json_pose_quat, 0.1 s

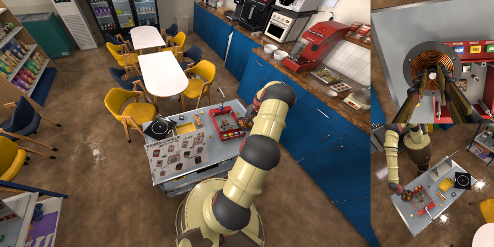R 514 -537 150, 1 1 -100, 10 100 1, 23. Base. Head -19 53. Camera 49 159 1014, 57 -19 -80, -33 -95 0
{"arm": {"position": [0.514, -0.537, 0.150], "rotation": [0.003, 0.049, 0.999, 0.003], "gripper": 0.023}, "base": [0.000, 0.000, 0.000], "head": [-0.332, 0.923]}

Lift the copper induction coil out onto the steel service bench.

{"arm": {"position": [0.476, -0.570, 0.151], "rotation": [0.002, 0.049, 0.999, 0.000], "gripper": 0.014}}
